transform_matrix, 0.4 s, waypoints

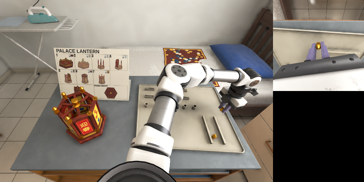R 672 -466 51, 1 0 -100, -97 -23 -1, 17. Base. Head 0 47. Camera 249 0 645, 68 0 -73, 0 -100 0
matrix: 0.235 -0.972 0.007 0.672 -0.972 -0.235 -0.001 -0.466 0.002 -0.007 -1.000 0.051; gripper: 0.017
base: 0.000 0.000 0.000
head: 0.001 0.822

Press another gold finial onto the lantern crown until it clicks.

matrix: 0.235 -0.972 0.005 0.650 -0.972 -0.235 0.000 -0.335 0.001 -0.005 -1.000 0.105; gripper: 0.000
